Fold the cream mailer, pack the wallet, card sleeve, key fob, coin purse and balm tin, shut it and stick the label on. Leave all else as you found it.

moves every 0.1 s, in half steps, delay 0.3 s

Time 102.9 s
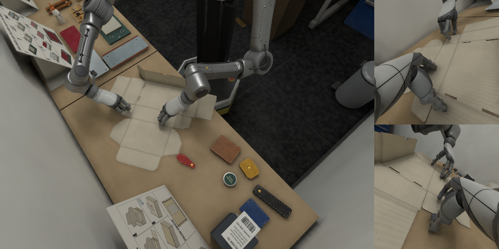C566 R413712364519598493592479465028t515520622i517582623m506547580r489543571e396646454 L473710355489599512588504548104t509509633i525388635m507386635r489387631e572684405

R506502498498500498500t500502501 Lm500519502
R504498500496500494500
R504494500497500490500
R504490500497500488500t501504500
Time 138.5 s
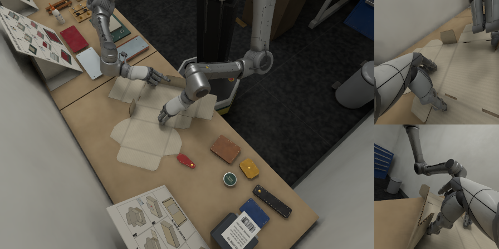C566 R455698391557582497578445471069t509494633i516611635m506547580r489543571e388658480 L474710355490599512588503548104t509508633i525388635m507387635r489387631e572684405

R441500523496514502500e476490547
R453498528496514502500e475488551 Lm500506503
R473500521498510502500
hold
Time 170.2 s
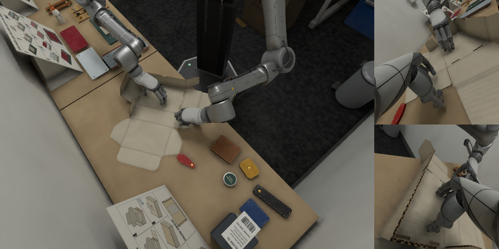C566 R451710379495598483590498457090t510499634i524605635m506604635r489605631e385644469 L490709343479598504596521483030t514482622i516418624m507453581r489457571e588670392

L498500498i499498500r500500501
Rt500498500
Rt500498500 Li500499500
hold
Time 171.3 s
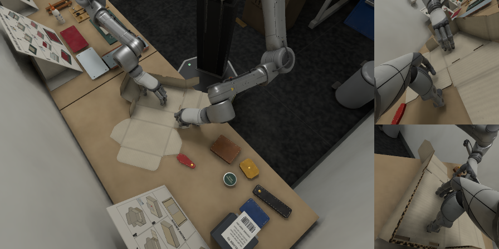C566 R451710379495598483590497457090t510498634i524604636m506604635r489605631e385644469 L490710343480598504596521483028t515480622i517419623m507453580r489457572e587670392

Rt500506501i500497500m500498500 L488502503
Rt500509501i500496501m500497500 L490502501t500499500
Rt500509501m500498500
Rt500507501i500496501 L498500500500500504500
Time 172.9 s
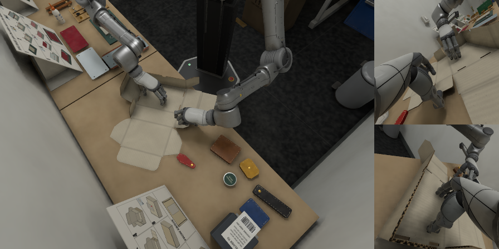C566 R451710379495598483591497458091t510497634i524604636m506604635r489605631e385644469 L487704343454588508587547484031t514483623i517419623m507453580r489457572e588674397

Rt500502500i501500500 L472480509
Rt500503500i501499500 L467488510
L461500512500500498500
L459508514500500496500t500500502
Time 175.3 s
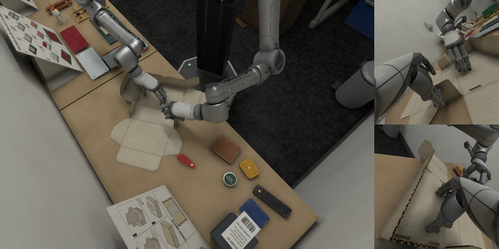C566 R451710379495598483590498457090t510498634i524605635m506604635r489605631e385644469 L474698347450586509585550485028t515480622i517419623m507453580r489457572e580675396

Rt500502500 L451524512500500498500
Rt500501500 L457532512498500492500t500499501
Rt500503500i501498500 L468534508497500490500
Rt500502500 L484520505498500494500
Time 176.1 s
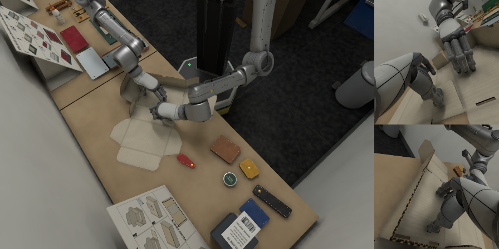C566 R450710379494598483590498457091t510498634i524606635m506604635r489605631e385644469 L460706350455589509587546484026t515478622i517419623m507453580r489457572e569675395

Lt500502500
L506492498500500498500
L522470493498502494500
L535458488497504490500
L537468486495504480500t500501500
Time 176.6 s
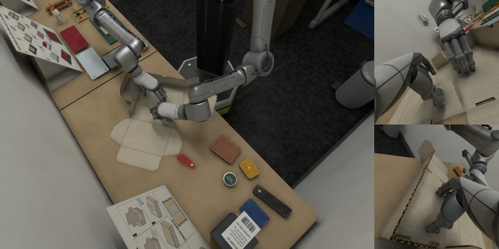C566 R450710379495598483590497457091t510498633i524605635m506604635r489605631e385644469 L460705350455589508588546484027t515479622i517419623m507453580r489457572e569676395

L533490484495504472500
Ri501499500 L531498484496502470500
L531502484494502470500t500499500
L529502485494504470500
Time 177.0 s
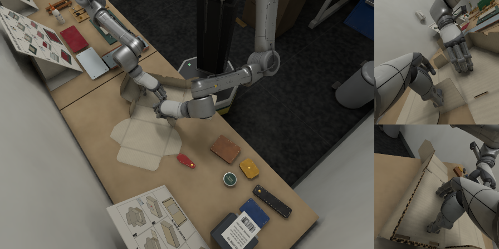C566 R451710379495598483590497458091t510498633i524605635m506604635r489605631e385644469 L467699348468594506592533481028t515481622i517419623m507453580r489457572e574670390

L525504485494504470500
L523504483494502470500
L521506485493502476500
L512504493497502486500
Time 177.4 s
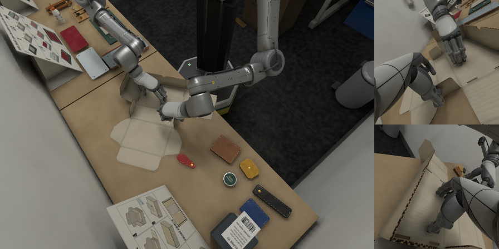C566 R451710379494598483590498457091t510498633i524605635m506604635r489605631e385644469 L474700344488599503597512478028t515480622i517419623m507453580r489457572e573663384

L504500498
hold
hold
hold
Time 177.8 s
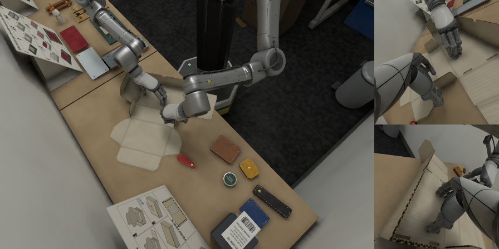C566 R451710379494598483590498457091t510498633i524605635m506604635r489605631e385644469 L477701343500600500597500477028t515480622i517419623m507453580r489457572e572660382

hold
L498502502
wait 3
Lt500498500i500503500
Lt501496500i501505500
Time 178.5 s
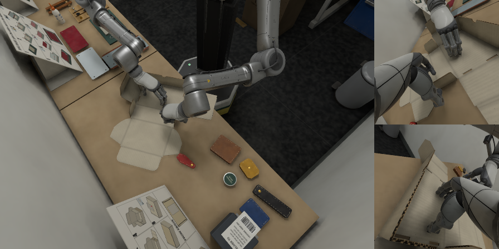C566 R451710379494598483590498457091t510498633i524606635m506604635r489605631e385644469 L477701343500600500597500477028t515480622i517419623m507453580r489457572e572660382

Lt501496500
Lt501496500i501505500
Lt500496500i500505500
Lt501496500i500504500
Lt500496500i500504500
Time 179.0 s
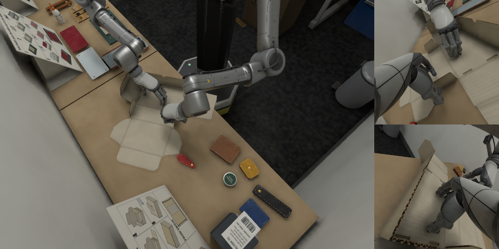C566 R451710379494598483590498457091t510498633i524606635m506604635r489605631e385644469 L477701343500600500597500477020t515475622i518424623m507453580r489457572e572660382

Lt501496500i501505500
Lt501496500m500500501
Lt501496500i501505500
Lt501496500i500505500
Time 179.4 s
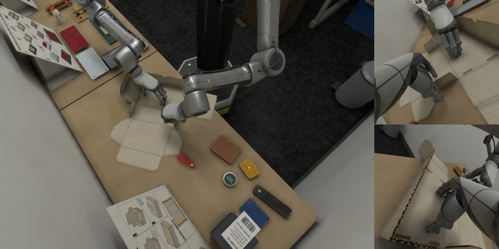C566 R451710379494598483590498457091t510498633i524606635m506604635r489605631e385644469 L477701343500600500597500477012t516470622i518430623m507453580r489457572e572660382

Lt501496500i500505500
Lt501496500i500505500
Lt501496500i501505500
Lt501496500i501505500
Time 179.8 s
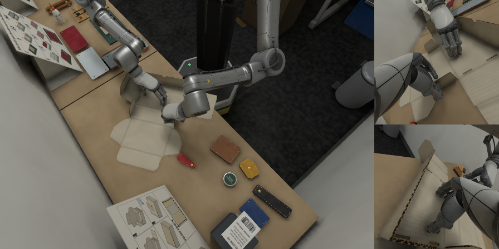C566 R451710379494598483590498457091t510498633i524606635m506604635r489605631e385644469 L477701343500600500597500477004t517465622i519436624m507453580r489457572e572660382

Lt501496500i501505500
Lt501496501i500505500
Lt501496501
Lt500495497i501506496m500500499r500500499
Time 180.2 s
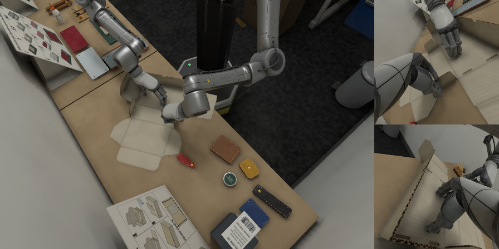C566 R451710379494598483590498457091t510498633i524606635m506604635r489605631e385644469 L477701343500600500597500477000t518460622i520442624m507453580r489457572e572660382

Lt501487493i503514491m500500497r500500497
Lt502480489i504520485m500500496
Lt502480490i504519487m500500496r500500497
Lt502480491i504519487m500500497r500500497
Lt502480491m500500497r500500497
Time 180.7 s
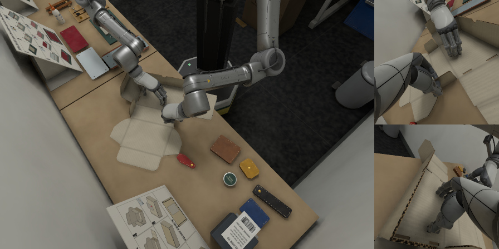C566 R451710379494598483590498457091t510498633i524606635m506604635r489605631e385644469 L477701343500600500597500477000t518458621i520444623m507453578r489456570e572660382

Lt502480491m500500497r500500497
Lt502480491m500500497r500499497
Lt502480491m500500497r500499497
Lt502480491m500500497r500499497
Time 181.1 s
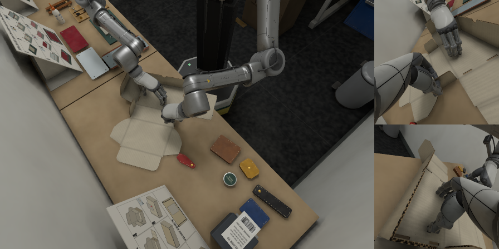C566 R450710379494598483590498457091t510498633i524606635m506604635r489605631e385644469 L477701343500600500597501477000t518458621i520444623m507453574r489456566e572660382

Lt502480490m500499497
L502498498t502480490r500499498
Lt502480490m500499498
Lt502480491m500499499r500498499
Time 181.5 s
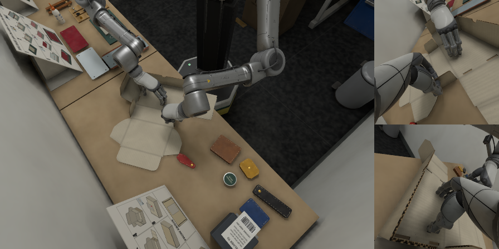C566 R451710379494598483590498457091t510498633i524606635m506604635r489605631e385644469 L477701343500600500597501477000t518457622i520444623m507453570r489455562e572660382

Lt502480490
Lt502480490
Lt502480490i504520487
L503492510494500502500t502480490
L509484522488500503500t501480490
L512480535484500503500t501480490
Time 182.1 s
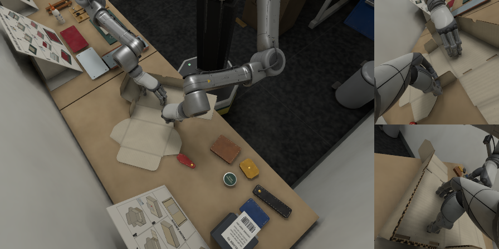C566 R450710379494598483590498457091t510498633i524606635m506604635r489605631e385644469 L477701343499600500597501476000t518457622i520444623m507451568r489453560e572660382

L516482543480500503500t501480490
L515488553478500505500t501480490
L517496559478500505500t501480490
L519506561478500505500t501481490e538540540
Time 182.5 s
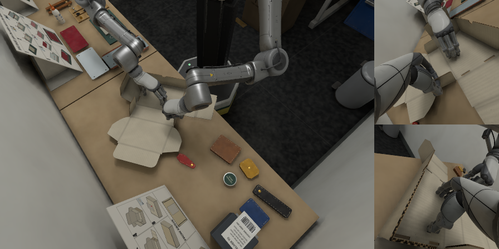C566 R451710379494598483590498457091t510498633i525606635m506604635r489605631e385644469 L479698347497600491597501477000t518457622i520444624m507451568r489453560e579663385

L519516559478500505500t501481490
L517526555478500505500t501481491
L516532549480500503500t501481491
L514534541484500503500t501481491
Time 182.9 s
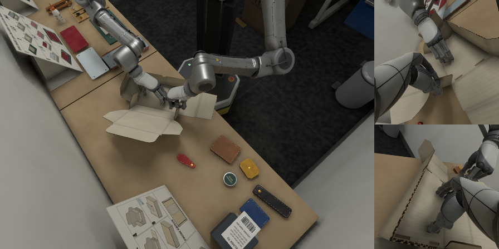C566 R451710379494598483590498457091t510498633i525606635m506604635r489605631e385644469 L481696357493596474597501477000t518457621i520444624m507451568r489453560e588670393

L510532531488500501500t501481491
L507524516492500500500t501481491
Lt501481491
Lt501481491
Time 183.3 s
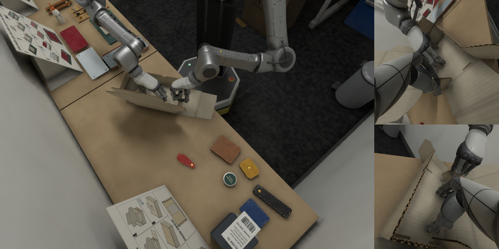C566 R451710379494598483590498457091t510498633i524606635m506604635r489605631e385644469 L484700366489591461597501476000t518457621i520444624m507451568r489453560e593677402

Lt501481491
R498522504t500503501i500496501m500497500r500492500 Lt501481491
R496492508t500513502i500491502m500494500 Lt501481491i504520486
R491450516t501525501i500484502m500491500 L502512498t501481491
R489410517498500496500t502534497i500478501m500490499 L502512500t501481491
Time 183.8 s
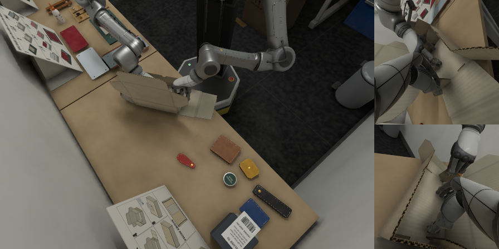C566 R451710379494598483590498457091t510498633i524606635m506604635r489605631e385644469 L484702367489590458597501476000t518457621i520444624m507451568r489453560e593678403

R485392521497498484500t501528495i499483499m500490499r500497500 L502512504t501481491
R471398523495498474500t499494499i501505499m500500501r500499500 Lt501481491
R455404524494498468500i501508500m500500501r500496500 L502508502t501481491
R437418525492496464500i501503500m500496501r500495500 Lt501481491
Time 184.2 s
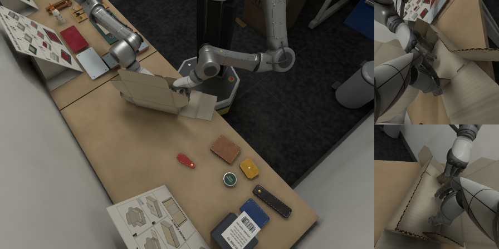C566 R449699382496598483590496457045t515528634i524586636m506592635r489597631e379636473 L484703367489590458597501476000t518457621i520444623m507451568r489453560e593678403

R423428524492496464500i500496500m500495500r500495500 Lt501481491
R415440522492496464500m500496500r500495500 Lt501481491
R411446522492496462500t500506500i500497499m500498499r500496500 Lt501481491
R405462519492496462500t500499501i500498500r500497500 Lt501481491
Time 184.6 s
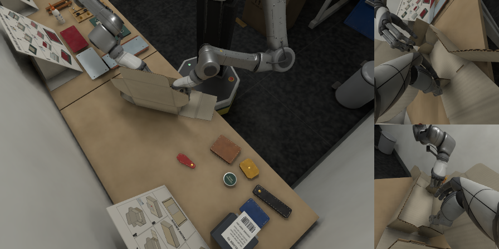C566 R441682385515597479589477459056t513518634i525590636m506590636r489592631e373630482 L484703367489590458597501476000t518457621i520444623m507451568r489453560e593678403

R399480515492496462500t500498500e509540520 Lt501481491
R399504511492496464500e516546499 Lt501481491
R406524507492496464500t500499500e523552479 Lt501481491
R430552504493496472500 Lt501481491
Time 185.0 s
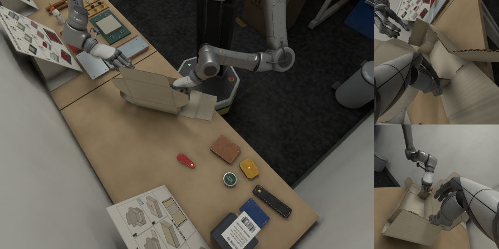C566 R421671390542587473579450464051t513518634i525586636m506586635r489587631e371635495 L484703367489590458597501476000t518457621i520444623m507451568r489453560e594678403

R460576502497496482500 Lt501481491
R504586494498498492500 Lt501481491
R541584486 Lt501481491
R557564485e525536481 Lt501481491
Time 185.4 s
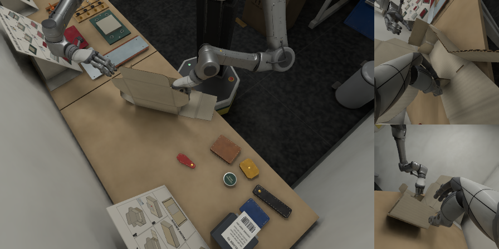C566 R404678391561573470567432469053t513516634i525585636m506586635r489587631e377646491 L484703367489590458597500476000t518457621i520444623m507451568r489453560e594678403

R553538487e515520485 Lt501481491
R532518494 Lt501481491
Lt501481491
R504500500 Lt501481491
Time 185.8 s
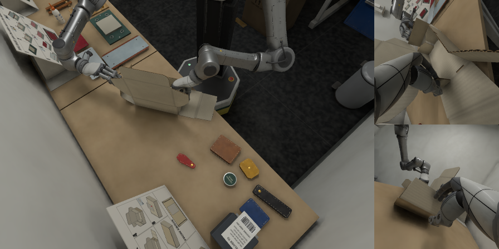C566 R410692388563572470565430470053t513516634i525585636m506586635r489587631e381653488 L484703367489590458597500476000t518457621i520444623m507451568r489453560e594678403

Ri500500499 Lt500481491
Lt500481491
Lt500481491
Lt500481491
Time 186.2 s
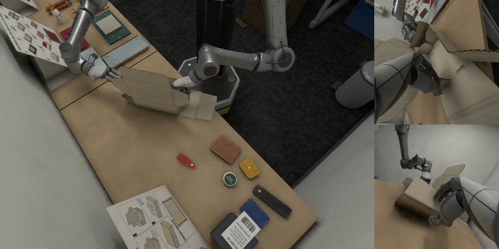C566 R414695387563572470565431470053t513516634i525585636m506586635r489587631e382654488 L484703367489590458597500476000t518457621i520444623m507451568r489453560e593678403

R504498500 Lt500481491
Lt500481491
Lt500481491
Ri500500501 Lt500481491
Lt500481491
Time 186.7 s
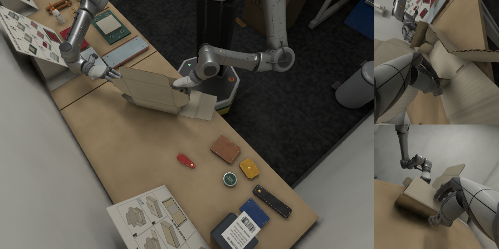C566 R414694387563572470565431470053t513516634i525585635m506586635r489587631e382654488 L484703367489590458597500476000t518457621i520444623m507451568r489453560e593678403

R510498497 Lt500481491
R533500488 Lt500481491
R553498481500500502500 Lt500481492
R555492481496496508500 Lt500481492i504520486
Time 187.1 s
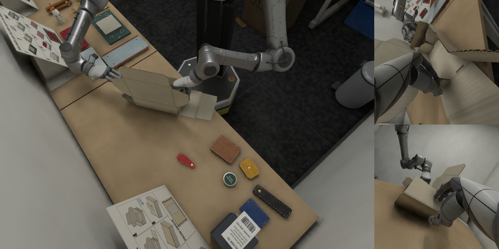C566 R414694387563572470565431470053t513516634i525586636m506586635r489587631e382654488 L484703367489590458597500476000t518457621i520444623m507451568r489453560e593678403

R549486484493498516500 Lt500481491
R549482486493504526500e484476507 Lt500481491
R547486490493510530500e475466515 Lt500481491
R538490494494510530500e477464511 Lt500481491
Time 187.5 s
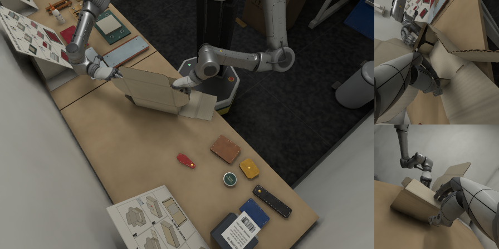C566 R423694384561574470568432472053t513516634i525586636m506586635r489587631e383655486 L484703367489590458597500476000t518457621i520444623m507451568r489453560e593678403

R530498496497508528500 Lt500481491
R526500495499508528500 Lt500481491
R524502495499506528500i500500499 Lt500481491
R518506497500506532500 Lt500481491
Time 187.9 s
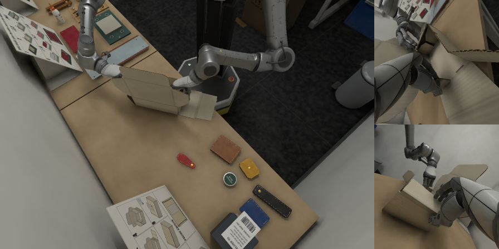C566 R431692381543583464579446470054t513515634i525586636m506586635r489587631e378648488 L484703367489590458597500476000t518457621i520444623m507451568r489453560e593678403

R514510499500504534500 Lt500481491
R514512501500504536500 Lt500481491
R514514501500504536500 Lt500481491
R512514501500502534500t501503499e499478476 Lt500481491
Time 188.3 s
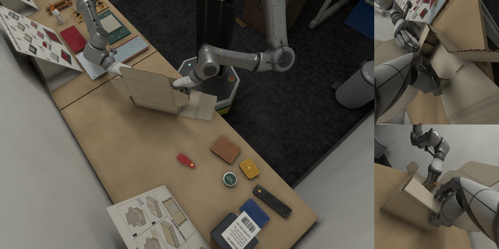C566 R434694380523590463587464467055t513514634i525586635m506586635r489587631e375639486 L484703367489590458597500476000t518457621i520444623m507451568r489453560e593678403

R512516501500502532500 Lt500481491
R510518501498502532500t501504500i501499501 Lt500481491
R510518501499502528500t501505500 Lt500481491
R506512500499500518500 Lt500481491
